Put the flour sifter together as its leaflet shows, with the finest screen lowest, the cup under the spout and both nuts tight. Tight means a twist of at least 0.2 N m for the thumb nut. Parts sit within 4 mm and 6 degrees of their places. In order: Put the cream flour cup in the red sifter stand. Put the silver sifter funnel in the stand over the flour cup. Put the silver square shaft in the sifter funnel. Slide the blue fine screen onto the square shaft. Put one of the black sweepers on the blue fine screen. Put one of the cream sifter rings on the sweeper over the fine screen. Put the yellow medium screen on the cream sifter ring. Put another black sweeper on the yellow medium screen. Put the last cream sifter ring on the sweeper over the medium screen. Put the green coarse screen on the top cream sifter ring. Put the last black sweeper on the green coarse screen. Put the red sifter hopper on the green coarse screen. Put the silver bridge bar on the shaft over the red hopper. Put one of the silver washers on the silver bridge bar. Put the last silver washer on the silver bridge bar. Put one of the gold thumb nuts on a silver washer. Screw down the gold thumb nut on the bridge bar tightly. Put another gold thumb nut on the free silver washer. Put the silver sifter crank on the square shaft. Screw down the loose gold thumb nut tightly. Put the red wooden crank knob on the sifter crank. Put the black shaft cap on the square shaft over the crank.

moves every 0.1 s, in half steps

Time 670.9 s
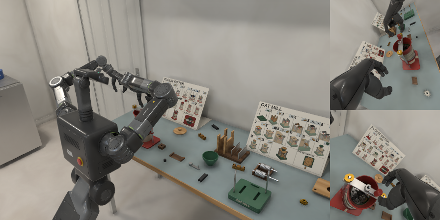C527 R461678617507600501571494571039t515520624i523573625m507574625r490540566l479539560e494633539 L415675663499600501402499519036t515479625i524428626m506428625r490460566l479461560e328650636

R511452471502500502500
R522474451
R533498432502500502500
R537510423502500502500
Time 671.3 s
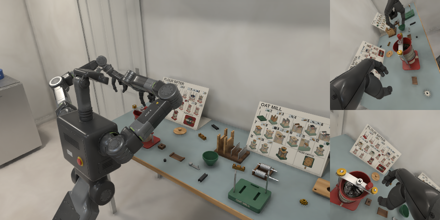C527 R466674606506600503571494570039t515520624i523573625m507574625r490540566l479539560e499630530 L415675663499600501402499519036t515479625i524428626m506428625r490460566l479461560e328650636

R537512421503500505500
R537512423
R534514424501500504500
R531522430
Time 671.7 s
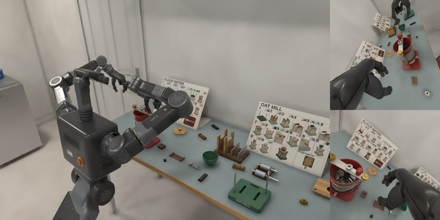C527 R473677591503600505571495570039t515520624i523573625m507574625r490540566l479539560e510634516 L415675663499600501402499519036t515479625i524428626m506428625r490460566l479461560e328650636

R528534438
R523548445
R520558449
R518562448500500500500
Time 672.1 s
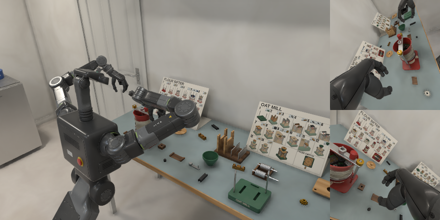C527 R478688580503600505571495571039t515520624i523573625m507574625r490540566l479539560e516640505 L415675663499600501402499519036t515479625i524428626m506428625r490460566l479461560e327650636

R518560450
R518562450
R518564452
R515568458
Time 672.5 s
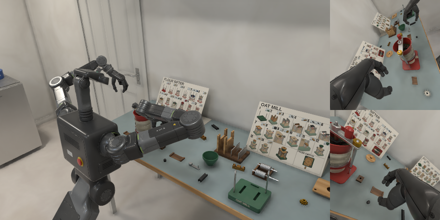C527 R482702570503600505571495570039t515520624i523573625m507574625r490540566l479539560e521648496 L415675663499600501402499519036t515479625i524428626m506428625r490460566l479461560e327650636

R513570468e510538473
R511574480 Le498496498
R510578489
R507576493
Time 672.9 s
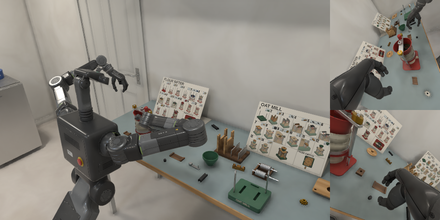C527 R484718567503600505571495571039t515520624i523573625m507574625r490540566l479539560e523656492 L415674663499600501402499519036t515479625i524428626m506428625r490460566l479461560e327649636

R505584493
R505578495
R503572496
R501562496
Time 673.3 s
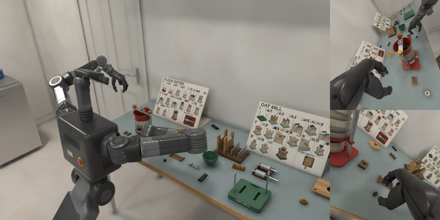C527 R485734566503600504571495571039t515520624i523573625m507574625r490540566l479539560e524667493 L415675663499600501402499519036t515479625i524428626m506428625r490460566l479461560e327649636

R500550498
R500534498
R500522498
R500510498
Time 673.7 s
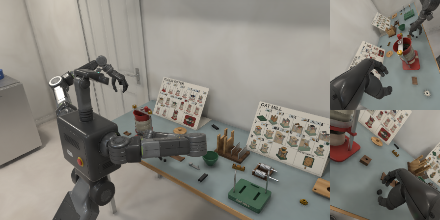C527 R485741566503600505571495571039t515520624i523573625m507574625r490540566l479539560e524673494 L415675663499600501402499519036t515479625i524428626m506428625r490460566l479461560e327649636

hold
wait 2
R500500498t500504500i500496500m500495500
R500502498
R500508498t500504500i500496500
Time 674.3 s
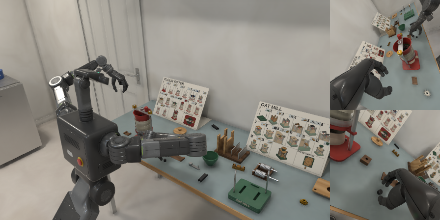C527 R485742566503600505571495570033t515522624i523571625m507570625r490540566l479539560e524673494 L415675663499600501402499519036t515479625i524428626m506428625r490460566l479461560e327649636

R500510498t500501500i501500500m500499500
R500514498t501505499i500498500m500498499r500500498l500500498
R501514496t500499500i500501500m500499500r500501500l500499500
R501512496t500503500i500498500m500498500r500500499l500500499
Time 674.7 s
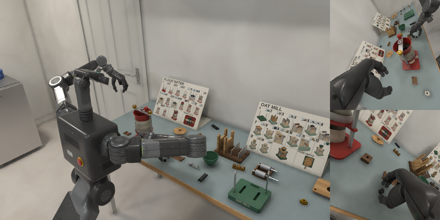C527 R485745566503600505571495570028t515526624i524569625m506568625r490540565l479539559e524675495 L415675663499600501402499519036t515479625i524428626m506428625r490460566l479461560e327649636

R500508498t500499501m500500501r500500501l500500501
R500506498t500502500m500499500
R500504498t500499500m500501500
hold
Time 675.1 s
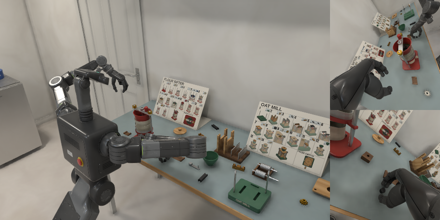C527 R485746566503600505571495570027t515526624i524568625m506567625r490540566l479539560e524676495 L415675663499600501402499519036t515479625i524428626m506428625r490460566l479461560e327649636

Rt500499500
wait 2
Rt500504500i500496500m500495500
R500500498
Rt500504500i500496500m500495500
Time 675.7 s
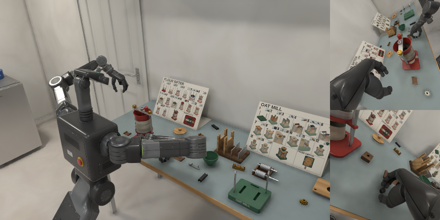C527 R485746566503600505571495570022t515528624i524565625m507565625r490540566l479539560e524676495 L415675663499600501402499519036t515479625i524428626m506428625r490460566l479461560e327649636

Rt500504500i500496500m500495500
Ri500496500m500495500
Rt500503500i500496500m500495500
Rt500503500i500495500m500495500
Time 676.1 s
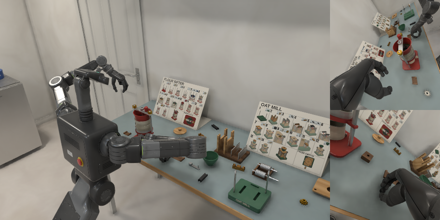C527 R485747566503600505571495570013t515531624i524560625m506559625r490540566l479539560e524676495 L415675663499600501402499519036t515479625i524428626m506428625r490460566l479461560e327649636

Rt500504500m500495500
Rt500499500i500495500m500499500
Ri500495500
Rt500505498i499499499m500497498
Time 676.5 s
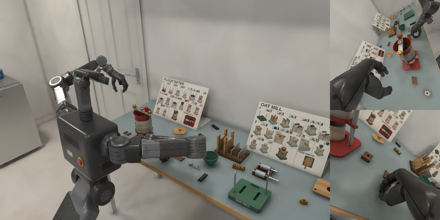C527 R485746566503600505571495570011t515531625i524556626m507557626r490540566l479539560e524676495 L415675663499600501402499519036t515479625i524428626m506428625r490460566l479461560e327649636

Rt501511498i499499499m499495498r500500497l500500497
Rt501507499i499501500m500497499
Rt500506499i499498499m500497499r500500497
Rm500496499r500500497l501500498
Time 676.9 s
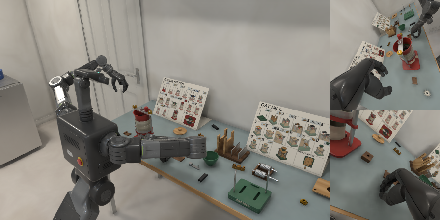C527 R485746566503600505571495570009t516533624i524558626m507557626r490540563l479539557e524676495 L415675663499600501402499519036t515479625i524428626m506428625r490460566l479461560e327649636

Rl501501498
Rr500501497l500501498
R500496498
R500492498t500506498m500496498l500501498
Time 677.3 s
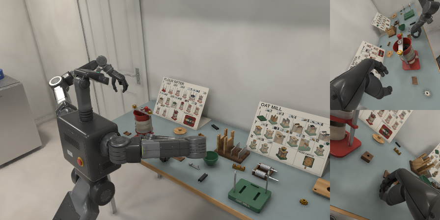C527 R485746566503600505571495570009t515533624i523557625m506556626r490541560l479540555e524676495 L415675663499600501402499519036t515479625i524428626m506428625r490460566l479461560e327649636

R500484498
R500478498
R500466498
R500452498
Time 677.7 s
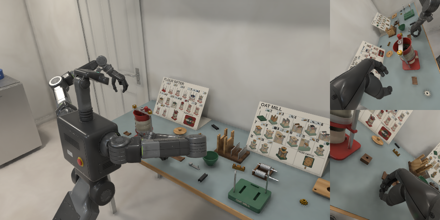C527 R485742566503600505571495571009t516533624i523557625m507556626r490541559l479541553e524674494 L415675663499600501402499519036t515479625i524428626m506428625r490460566l479461560e327649636

R500438498
R500426498
R500422502
R495422507e496446501
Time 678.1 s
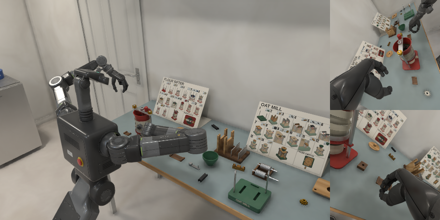C527 R485728567503600505571495570009t516533624i523557625m507556626r490541559l479541553e524666492 L415675663499600501402499519036t515479625i524428626m506428625r490460566l479461560e327649636

R492422513 Le500502500
R491422521e493448519
R488430522t499507498r500501499 Le502512502
R489420529
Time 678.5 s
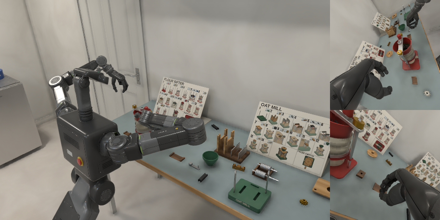C527 R483712571503600505571494570009t515533624i523557625m507556626r490541559l479541553e522655496 L415674663499600501402499519036t515479625i524428626m506428625r490460566l479461560e327649636

R488430524t499508498m499496498r500501498l500500499
R488424524i500497499
R488426524t500508498l500500499
R488424524m500495498r500501499e483452520
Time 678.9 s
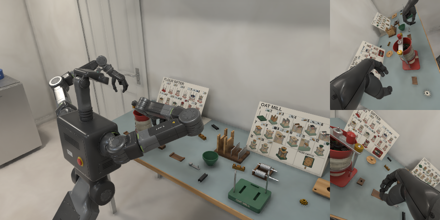C527 R481697576503600505571495570008t515533624i524557625m506556626r490542557l478541552e520646501 L415675663499600501402499519036t515479625i524428626m506428625r490460566l479461560e327649636

R487428528l500501499
R484434534
R481446544
R475452555
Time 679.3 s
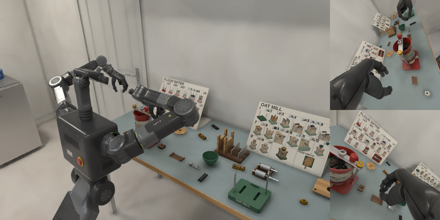C527 R477683584503600505571495570008t515533624i524557625m506556626r490543557l478542551e515638507 L415675663499600501402499519036t515479625i524428626m506428625r490460566l479461560e327649636

R472458560
R474462563
R472468560
R468474560
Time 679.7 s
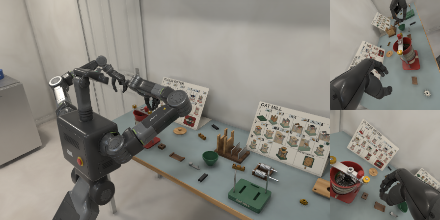C527 R471676598503600504571495570008t515533624i524557625m506556626r490543557l478542551e508633520 L415675663499600501402499519036t515479625i524428626m506428625r490460566l479461560e327649636

R462482561
R458492562
R455498564
R456498562
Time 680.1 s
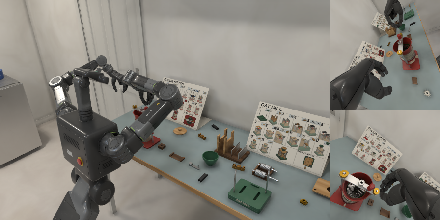C527 R462674611503600504571495570008t515533624i524557625m506556626r490543557l478542551e498632533 L415675663499600501402499519036t515479625i524428626m506428625r490460566l479461560e327649636

R458500558
R464508551
R474518538
R485528520
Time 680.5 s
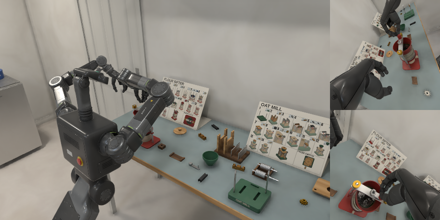C527 R454676622503600504571495571008t515533624i524557625m506556626r490543557l478542551e490633543 L415675663499600501402499519036t515479625i524428626m506428625r490460566l479461560e327649636

R493530507
R496524499
R498512498
R499504496
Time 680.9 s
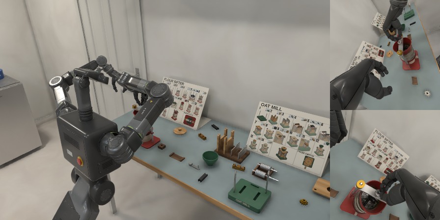C527 R453681624503600505571495570008t515533624i524557625m506556626r490543557l478542551e489635544 L415675663499600501402499519036t515479625i524428626m506428625r490460566l479461560e327649636

hold
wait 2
R500498498
R500500498
R498502498498500498500
